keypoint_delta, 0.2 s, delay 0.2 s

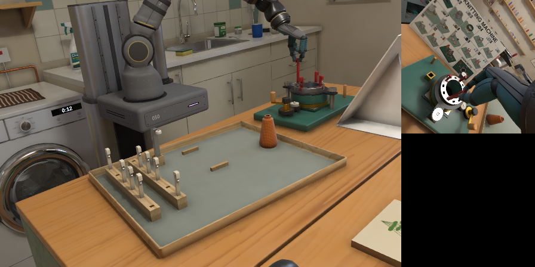R 294 227 1187, 1 100 -2, 66 -2 -75, 1, tips 13 30 105, 13 50 106, 5 38 54. Base. Camera 1264, -3 36 93, 100 9 0

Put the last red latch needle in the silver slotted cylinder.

R499503498506501496500501502t501508498i501493498m500500500 B500500500
